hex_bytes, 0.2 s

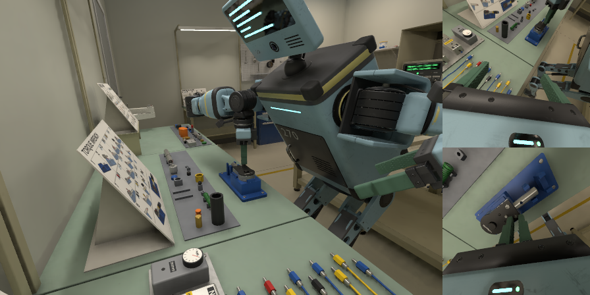R 67 277 760, -1 100 1, 9 -1 100, 11. L 253 173 352, -57 58 59, 72 0 69, 110. Base. Camera 368, -2 28 96, 100 6 0

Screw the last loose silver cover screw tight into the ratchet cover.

8018168048047FF3A1E68800800800800800800000800800800
